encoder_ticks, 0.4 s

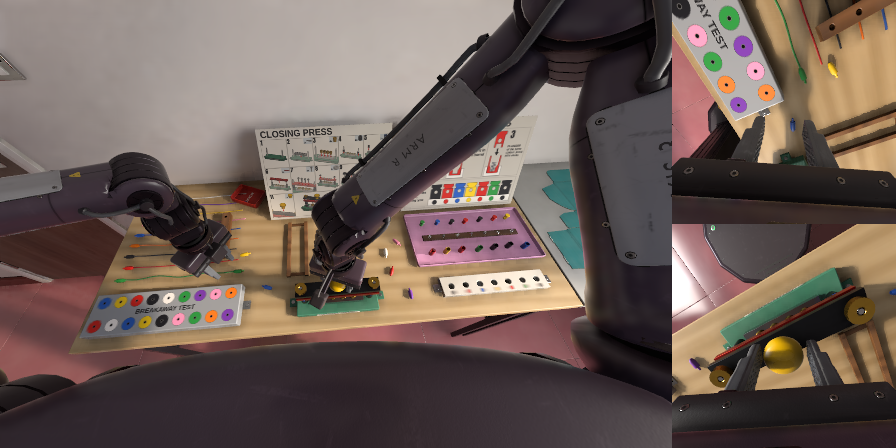R joints 125 -5 -135 121 -33 9 -133, 320 -9 136, 0 0 -100, 34 94 0, 50. L joints 113 65 -128 126 -71 -2 -148, 365 274 157, 0 0 -100, 90 -43 0, 42. Torso joints 792. Base. Head -2 56. Camera 126 1 690, 55 -2 -83, -3 -100 0
3472,1987,510,3430,1671,2153,533,50,3333,2792,595,3480,1242,2026,360,42,792,0,0,2048,2030,2687

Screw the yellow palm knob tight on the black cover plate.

3486,1971,497,3427,1696,2164,353,10,3332,2792,594,3479,1243,2025,359,42,792,0,0,2048,2028,2687
